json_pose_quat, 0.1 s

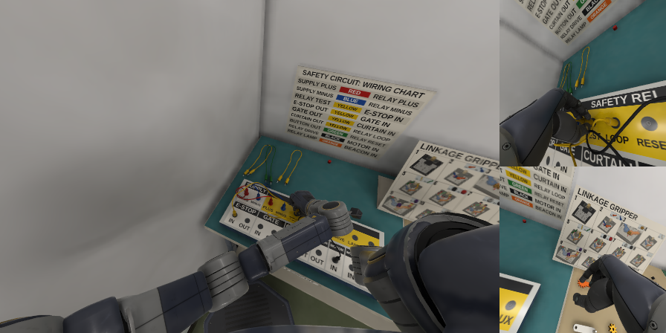R 155 -608 154, 18 18 -97, 70 -72 0, 13, tips 15 28 125, 15 66 126, 6 44 74, -10 40 66, -21 39 60. L 359 -252 72, 3 16 -99, -99 11 -2, 3, tips 14 -36 124, 24 -52 126, 5 -54 126, -10 -43 56, -22 -42 51. Base. Head -11 52. Camera 105 -17 708, 61 -12 -78, -19 -98 0
{"right": {"position": [0.155, -0.608, 0.154], "rotation": [0.050, -0.919, -0.372, -0.121], "gripper": 0.013, "thumb": [0.015, 0.028, 0.125], "index": [0.015, 0.066, 0.126], "middle": [0.006, 0.044, 0.074], "ring": [-0.010, 0.040, 0.066], "little": [-0.021, 0.039, 0.060]}, "left": {"position": [0.359, -0.252, 0.072], "rotation": [0.068, -0.666, 0.741, 0.050], "gripper": 0.003, "thumb": [0.014, -0.036, 0.124], "index": [0.024, -0.052, 0.126], "middle": [0.005, -0.054, 0.126], "ring": [-0.010, -0.043, 0.056], "little": [-0.022, -0.042, 0.051]}, "base": [0.000, 0.000, 0.000], "head": [-0.192, 0.899]}

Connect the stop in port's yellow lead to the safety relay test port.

{"right": {"position": [0.156, -0.608, 0.154], "thumb": [0.015, 0.027, 0.125], "middle": [0.006, 0.044, 0.075]}, "left": {"position": [0.358, -0.252, 0.076], "rotation": [0.068, -0.666, 0.741, 0.054], "gripper": 0.004, "thumb": [0.015, -0.035, 0.124], "index": [0.024, -0.058, 0.125], "middle": [0.006, -0.058, 0.124], "ring": [-0.010, -0.042, 0.061], "little": [-0.021, -0.039, 0.055]}, "head": [-0.190, 0.898]}
